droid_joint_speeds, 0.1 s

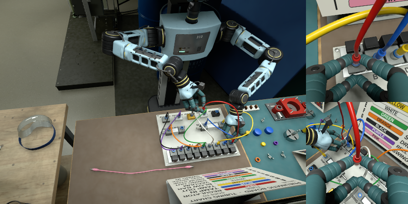R joints 125 50 -110 108 103 -47 104, 546 -88 1133, 51 50 -70, 70 -71 0, 5, tips 19 -10 130, 19 11 130, -19 5 130, -19 -4 130. L joints 87 37 -99 95 -128 53 -29, 627 109 926, 64 -15 -76, -21 -98 1, 5, tips 19 9 129, 19 -12 130, -19 -5 130, -19 4 130. Torso joints 680. Base. Camera 932 -372 1786, -56 11 -82, 16 99 3

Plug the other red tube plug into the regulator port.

[-0.01, -0.02, 0.00, -0.02, 0.01, 0.00, -0.01, 1.00, 0.000, 0.000, 0.000, 0.000, 0.000, 0.000, 0.000, 0.000, 0.000, 0.000, 0.000, 0.000, -0.05, -0.03, -0.01, -0.04, -0.05, -0.04, 0.02, 1.00, 0.000, 0.000, 0.000, 0.000, 0.000, 0.000, 0.000, 0.000, 0.000, 0.000, 0.000, 0.000, -0.001, 0.000, 0.000, 0.00]
